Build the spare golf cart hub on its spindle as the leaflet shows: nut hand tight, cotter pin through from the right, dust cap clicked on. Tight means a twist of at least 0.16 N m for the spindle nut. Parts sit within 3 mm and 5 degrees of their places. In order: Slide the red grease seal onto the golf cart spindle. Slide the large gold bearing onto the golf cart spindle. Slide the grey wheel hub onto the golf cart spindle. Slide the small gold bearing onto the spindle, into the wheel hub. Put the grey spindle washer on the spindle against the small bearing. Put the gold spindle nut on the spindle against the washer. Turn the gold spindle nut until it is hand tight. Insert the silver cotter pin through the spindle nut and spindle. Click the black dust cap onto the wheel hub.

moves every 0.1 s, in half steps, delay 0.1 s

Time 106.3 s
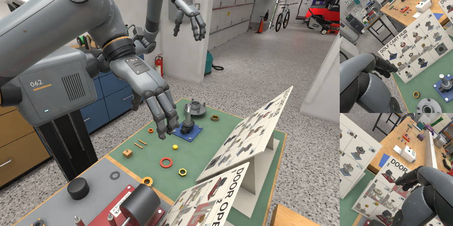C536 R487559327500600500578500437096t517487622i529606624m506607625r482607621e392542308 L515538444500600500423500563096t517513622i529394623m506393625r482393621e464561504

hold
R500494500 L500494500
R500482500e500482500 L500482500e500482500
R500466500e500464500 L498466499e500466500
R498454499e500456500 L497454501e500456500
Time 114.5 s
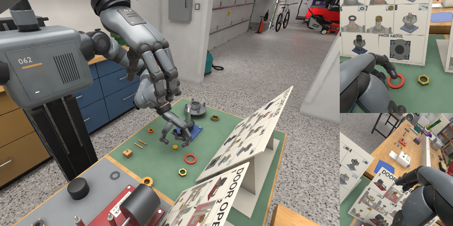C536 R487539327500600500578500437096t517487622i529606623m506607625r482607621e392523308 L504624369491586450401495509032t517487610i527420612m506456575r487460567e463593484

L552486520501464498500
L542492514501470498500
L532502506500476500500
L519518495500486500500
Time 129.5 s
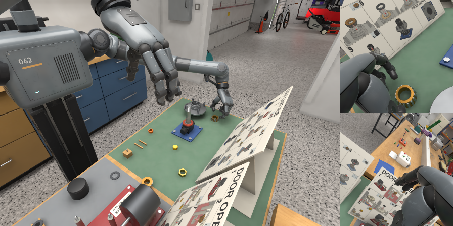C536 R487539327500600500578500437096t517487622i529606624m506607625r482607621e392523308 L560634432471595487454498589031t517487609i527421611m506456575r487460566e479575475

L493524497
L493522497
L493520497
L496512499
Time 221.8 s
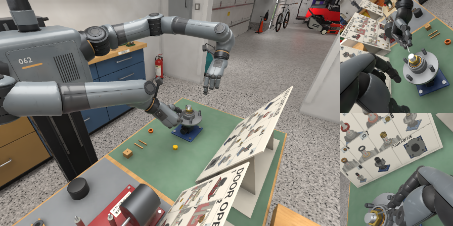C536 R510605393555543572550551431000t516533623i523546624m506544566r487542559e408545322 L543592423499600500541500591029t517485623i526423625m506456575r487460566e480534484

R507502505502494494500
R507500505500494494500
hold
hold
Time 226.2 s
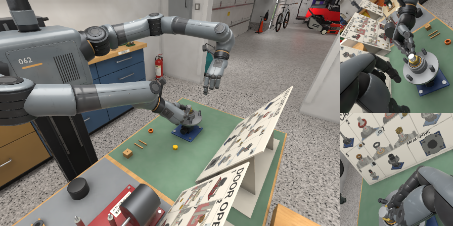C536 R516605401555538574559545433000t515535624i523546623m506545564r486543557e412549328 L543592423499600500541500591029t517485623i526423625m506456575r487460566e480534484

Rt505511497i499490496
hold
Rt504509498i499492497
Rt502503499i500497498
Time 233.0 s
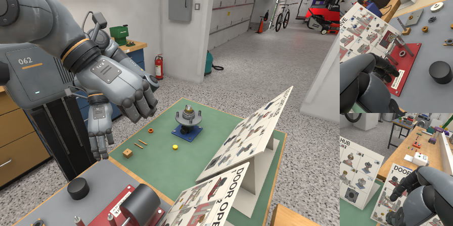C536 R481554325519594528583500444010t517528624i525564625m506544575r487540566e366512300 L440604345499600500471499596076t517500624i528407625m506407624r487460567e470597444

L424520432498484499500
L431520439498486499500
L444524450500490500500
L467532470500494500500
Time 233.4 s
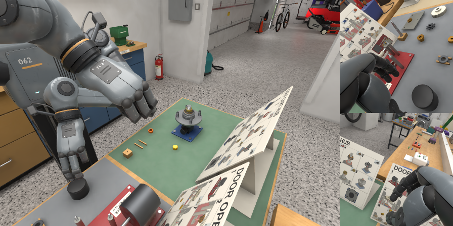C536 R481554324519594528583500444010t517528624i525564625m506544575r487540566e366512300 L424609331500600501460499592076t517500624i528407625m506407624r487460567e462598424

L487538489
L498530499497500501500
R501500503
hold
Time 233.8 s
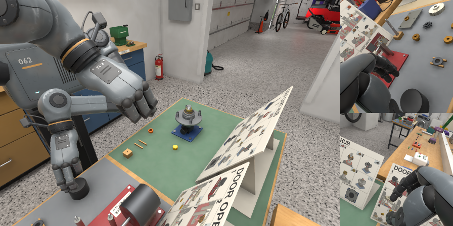C536 R482554325519594528583500444010t517528624i525564625m506544575r487540566e366512300 L421615328500600500458500591076t517500624i528407625m506407624r487460567e459600422

L500500500
L500502500
L499516502
L499534502
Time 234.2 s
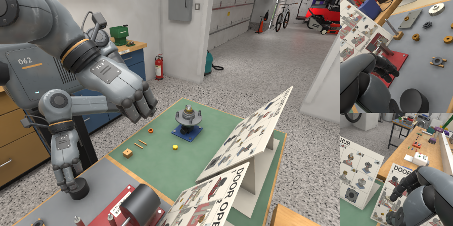C536 R481554325519594528583500444010t517528624i525564625m506544575r487540566e366512300 L421616328500600500458500591076t517500624i528407625m506407624r487460567e459600422

L499542502
L499540504
L499536502
L500530500e503502508
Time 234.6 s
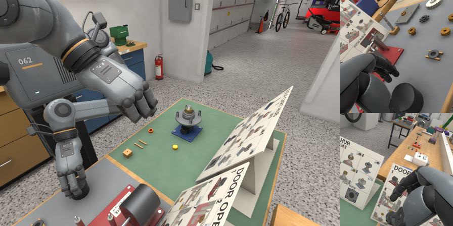C536 R481554325519594528583500444010t517528624i525564625m506544575r487540566e366512300 L421625329500600500458500591076t517500624i528407625m506407624r487460567e458602425

L497526501e502500505
L499524502
L500516500
L500506500
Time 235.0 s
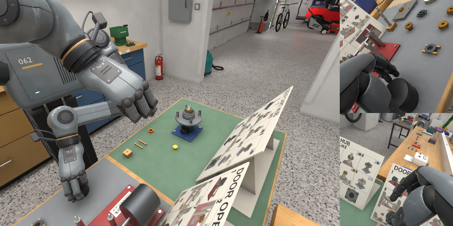C536 R482554325519594528583500444010t517528624i525564625m506544575r487540566e366512300 L421630329500600500458500591076t517500624i528407625m506407624r487460567e458603427

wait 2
Lt500496500i500505500m500505500
Lt500490500i499510500m500510500
Lt500489500i499512500m500512500
Lt500489500i499512500m500512500
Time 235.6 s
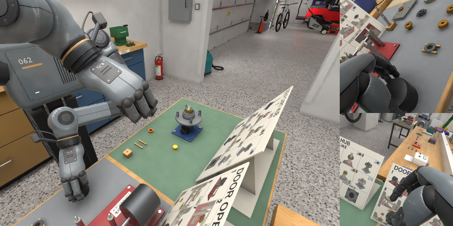C536 R481554325519594528583500444010t517528624i525564625m506544575r487540566e366512300 L421631329500600500458500591068t517496624i527411625m506411624r487460567e458603427

Lt500490500i499511500m500511500
Lt500501500i500505500m500501500
Lt500492499m500503499r500500499
Lt501479497i500507499m500507498r500500497
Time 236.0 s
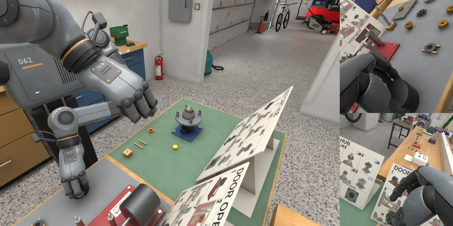C536 R481554325519594528583500444010t517528624i525564625m506544575r487540566e366512300 L421631329500600500458500591053t517491624i526422625m506421625r487460567e458603427

Lt503467493i499513497m500513496
Lt503469494i499514498m500514497r500500497
Lt503467493i499518497m500517496r500500497
Lt503468493r500500497
Lr500500497
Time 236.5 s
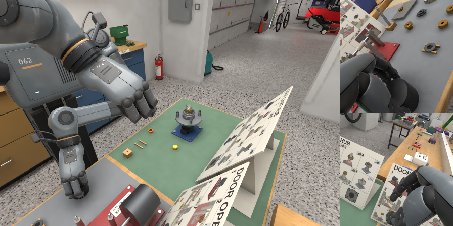C536 R481554325519594528583500444010t517528624i525564625m506544575r487540566e366512300 L421631329500600500458500591049t517487623i526421625m506421624r487459563e458603427

Lr500500497
hold
L500492500r500499497
L503476503
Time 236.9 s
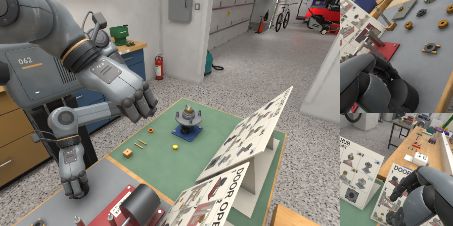C536 R481554325519594528583500444010t517528624i525564625m506544575r487540566e366512300 L421631329500600500458500591049t516487624i526422625m506422625r487459560e458603427

L516462513500498500500
L541462533500494500500r500499499
L562466550500492500500
L574468559502492501500
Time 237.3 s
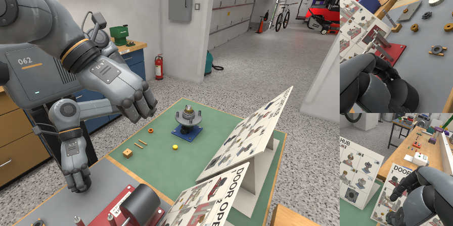C536 R481554324519594528583500444010t517528624i525564625m506544575r487540566e366512300 L425624332499600500457500590049t516487624i526422625m506422625r487458557e460602430

L577466560502492501500e534484567
L576468559501490498500e531482568
L576468559501490498500e526482570
L576470559502492501500
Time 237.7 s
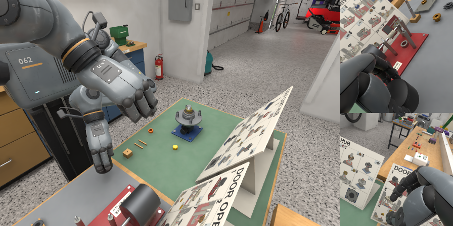C536 R482554325519594528583500444010t517528624i525564625m506544575r487540566e366512300 L442617345499600500451500587049t516487624i526422625m506422625r487458557e467599444

L576470559502492501500
L576470559501490498500
L576470559501490498500
L576468559500490500500
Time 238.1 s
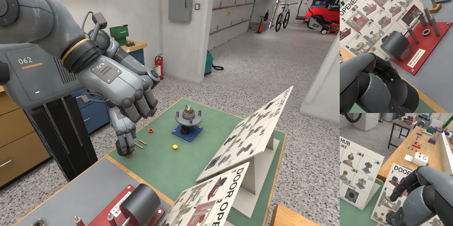C536 R482554325519594528583500444010t517528624i525564625m506544575r487540566e366512300 L461609360499600500444500583049t516487624i526422625m506422625r487458557e471594464

L574468559500490500500
L574470559503492499500
L576470559503492499500
L575468561500490500500
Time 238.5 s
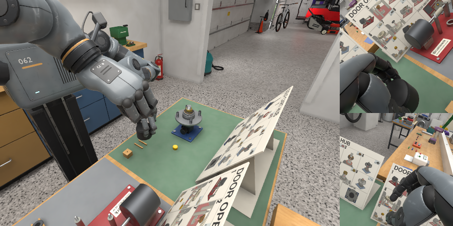C536 R481554325519594528583500444010t517528624i525564625m506544575r487540566e366512300 L475604372499600500439500580049t516487624i526422625m506422625r487458557e470589475

L575468561500490500500e488468558
L575468561501490498500
L575468561501490498500t504467492r500499499
L577468562500490500500
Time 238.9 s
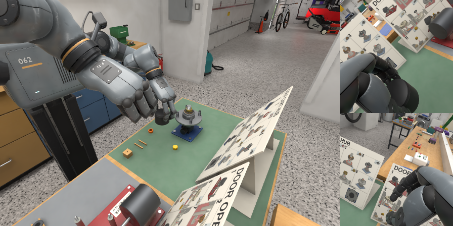C536 R481554325519594528583500444010t517528624i525564625m506544575r487540566e366512300 L492597385499600500434500575049t516487624i526422625m506422625r487458557e468583488

L576468559502492501500
L576470558503492499500
L573474556501490498500
L560482549500492500500
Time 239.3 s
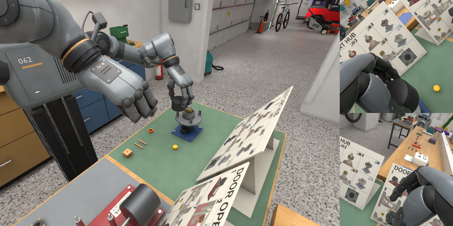C536 R482554325519594528583500444010t517528624i525564625m506544575r487540566e366512300 L511589400499600500429500570049t517487623i526422625m506421625r486457556e465579495

L544496536500494500500
L523516518
L507524505
L498516499
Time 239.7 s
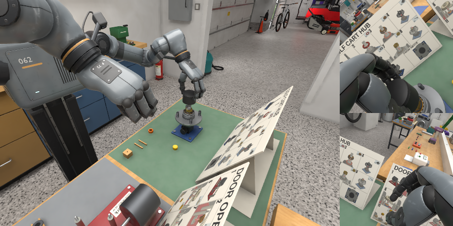C536 R482554325519594528583500444010t517528624i525564625m506544575r487540566e366512300 L519589406499600499426500567049t517487623i526422625m506421625r486457556e463579496

hold
hold
hold
L501510498
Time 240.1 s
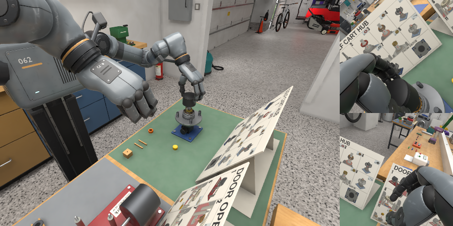C536 R481554325519594528583500444010t517528624i525564625m506544575r487540566e366512300 L518591406499600500426500567049t517487623i526422625m506421625r486457556e462580496

L501522498
L500528500
L500528500
L500526500
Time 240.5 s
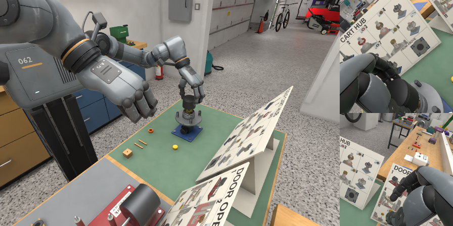C536 R482554325519594528583500444010t517528624i525564625m506544575r487540566e366512300 L519595406499600500426500567049t517487623i526422625m506421625r486457556e461581497

L500524500
L500514500
hold
hold
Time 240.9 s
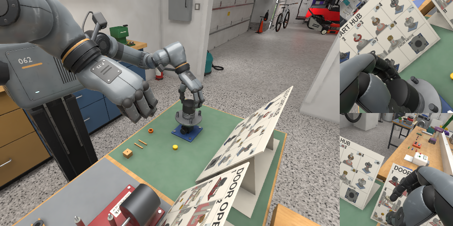C536 R482554325519594528583500444010t517528624i525564625m506544575r487540566e366512300 L519600406499600500426500567049t517487623i526422625m506421625r486457556e460583497

hold
L500502500
hold
L500504500
L500506500
L500508500
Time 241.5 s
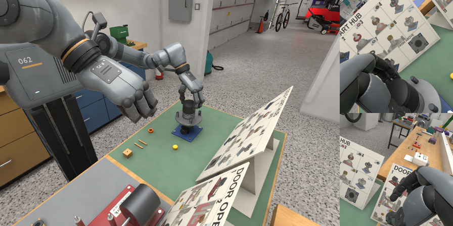C536 R482554325519594528583500444010t517528624i525564625m506544575r487540566e366512300 L519601406499600500426500567049t517487623i526422625m506421625r486457556e460583497

L500508500
L500510500
L500510500
L500508500
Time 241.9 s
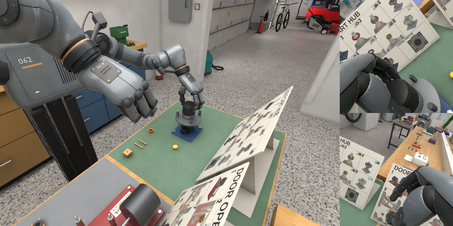C536 R481554325519594528583500444010t517528624i525564625m506544575r487540566e366512300 L519603406499600500426500567049t517487623i526422625m506421625r486457556e459583497

L500510500
L500514500
L500516500
L500518500
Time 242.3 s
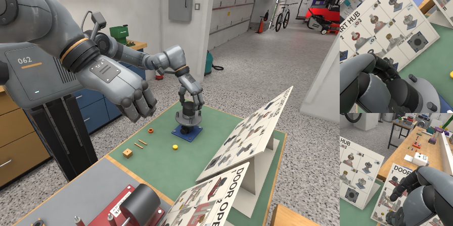C536 R481554325519594528583500444010t517528624i525564625m506544575r487540566e366512300 L519603406500600499426501567049t517487623i526422625m506421625r486457556e459584497

L500520500
hold
hold
L502514501501496503500
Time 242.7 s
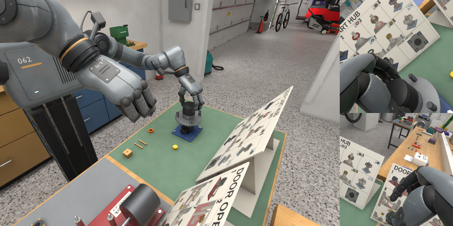C536 R481554325519594528583500444010t517528624i525564625m506544575r487540566e366512300 L519603406501600499426501567049t517487623i526422625m506422624r486457556e458584497

L500508500501492503500
L500506500501490503500
L500506500502492501500
L500506500502494501500
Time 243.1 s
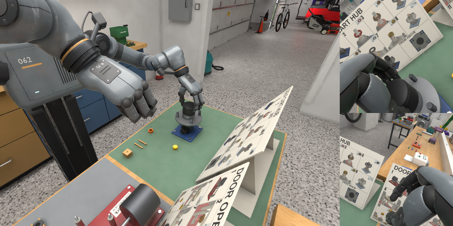C536 R481554325519594528583500444010t517528624i525564625m506544575r487540566e366512300 L519603406500600499422500563049t516487623i526422625m506422624r486457556e459584497

hold
hold
L502500501500500500500
hold
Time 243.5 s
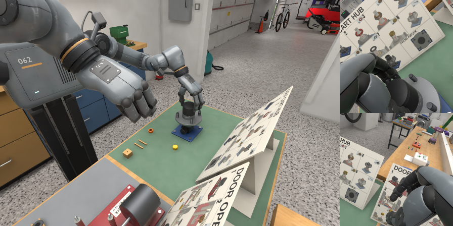C536 R481554325519594528583500444010t517528624i525564625m506544575r487540566e366512300 L519603406500600500421500562049t516487623i526422625m506422624r486457556e459584497

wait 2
L500502500t504472495i499514498m500514496
Lt501488499i500506499m500506499
Lt500501500i500499500m500499500
Li500499500
Lt500501500i500498500m500498500
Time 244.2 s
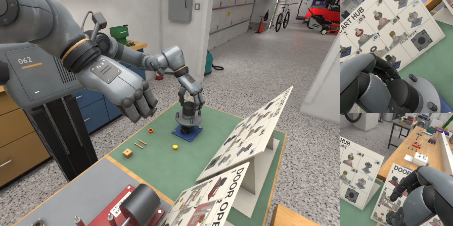C536 R481554325519594528583500444010t517528624i525564625m506544575r487540566e366512300 L519603406500600500421500562052t517489623i526421625m506421625r486457556e459584497

Lt500501500i500498500m500498500
Lt500504500i500496500m500496500r500500501
Lt500509500i501490500m500490500r500501504
Lt500511500i501488500m500488500r500501505
Lt500507500i501491500m500491500r500501505
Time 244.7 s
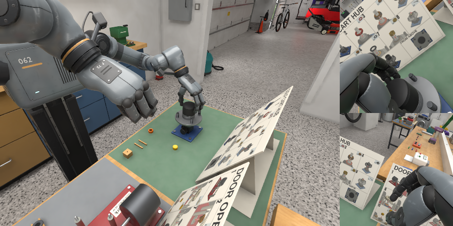C536 R482554325519594528583500444010t517528624i525564625m506544575r487540566e366512300 L519603406500600500421500562065t517495623i527413625m506413625r487457558e459584497

Lr500501505
Lr500501505
Lt500499500r500501504
Lr500501503
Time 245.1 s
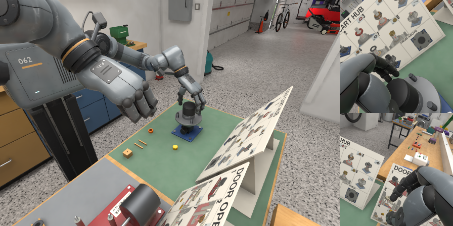C536 R481554325519594528583500444010t517528624i525564625m506544575r487540566e366512300 L519603406500600500421500562077t517500623i528407625m506407625r487459565e459584497

hold
hold
L500476500t500504500i500496500m500496500
L497454503t500509500i501490500m500490500
L491446512t500513499i501488499m500487500
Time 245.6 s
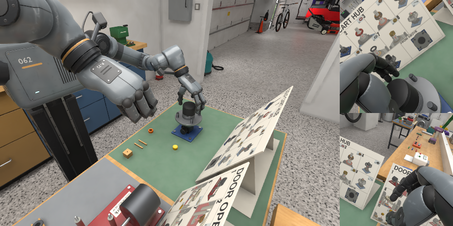C536 R482554325519594528583500444010t517528624i525564625m506544575r487540566e366512300 L519601406500600500421500562077t517500623i528406625m506406625r487460567e459584497

L487444523
L477446543
L468450560
L464454570501500503500i500499500
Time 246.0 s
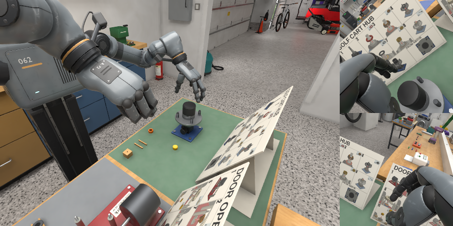C536 R482554324519594528583500444010t517528624i525564625m506544575r487540566e366512300 L516589411500600500421501562096t517512622i529395624m506394625r487460567e459581499

L464454572
L465456568
L469462563e466494527
L483474554502496501500e452428567
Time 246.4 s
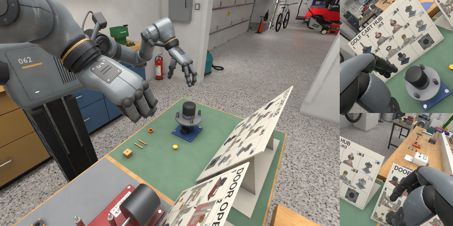C536 R481554325519594528583500444010t517528624i525564625m506544575r487540566e366512300 L508579426500600499421500562096t517513622i529395624m506393625r487460567e450584504

L491484529502498501500e447360591
L489490511e449340575
L488492508e451356548
Re498504499 L490492503500502500500e458380526
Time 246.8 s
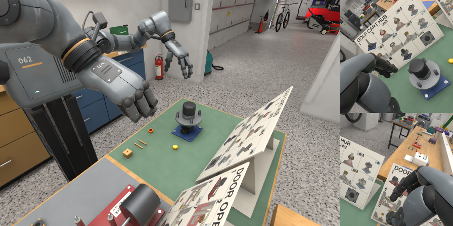C536 R481554325519594528583500444010t517528624i525564625m506544575r487540566e366512300 L505575434500600500421500561096t517513622i529395624m506393625r487460567e439560520

Le477428510
hold
hold
hold
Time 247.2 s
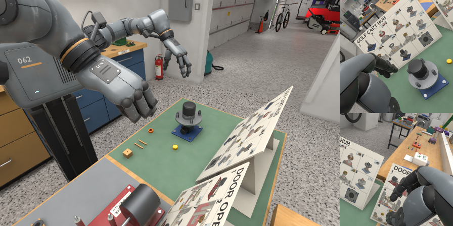C536 R481554324519594528583500444010t517528624i525564625m506544575r487540566e366512300 L504574434500600500421500562096t517513622i529395624m506393625r487460567e434543523

hold
hold
hold
hold
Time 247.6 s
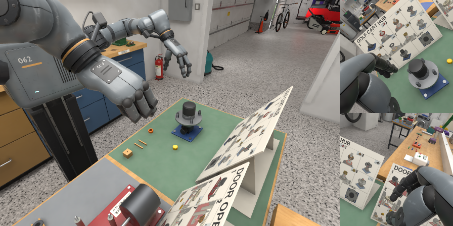C536 R481554325519594528583500444010t517528624i525564625m506544575r487540566e366512300 L504574434500600500421500562096t517513622i529395624m506393625r487460567e434543523

L500500500
hold
hold
hold
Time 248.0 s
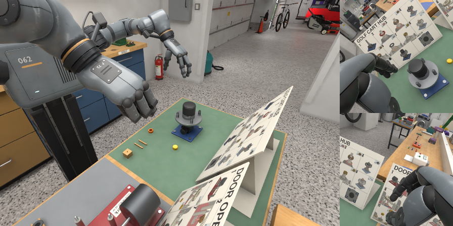C536 R482554325519594528583500444010t517528624i525564625m506544575r487540566e366512300 L504574434500600500421500562096t517513622i529395624m506393625r487460567e434543523

hold
hold
hold
hold
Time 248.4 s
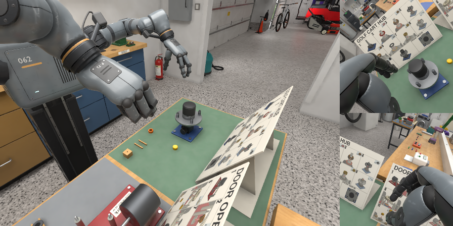C536 R481554325519594528583500444010t517528624i525564625m506544575r487540566e366512300 L504574434500600500421500562096t517513622i529395624m506393625r487460567e434543523

done
